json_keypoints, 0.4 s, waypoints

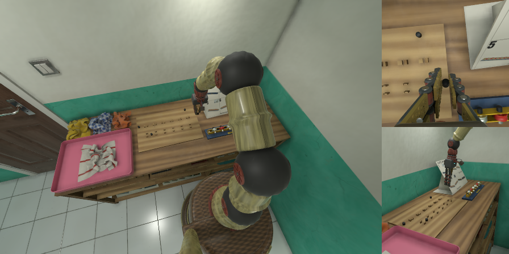R 637 -27 127, 15 -1 -99, -5 -100 0, 14. Base. Camera 45 175 933, 50 -13 -85, -25 -97 0
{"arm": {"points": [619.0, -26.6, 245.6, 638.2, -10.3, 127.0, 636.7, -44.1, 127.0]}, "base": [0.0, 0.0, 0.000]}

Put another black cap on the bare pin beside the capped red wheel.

{"arm": {"points": [604.4, -105.1, 246.6, 570.0, -89.5, 131.7, 569.4, -119.7, 131.8]}, "base": [0.0, -0.1, 0.000]}
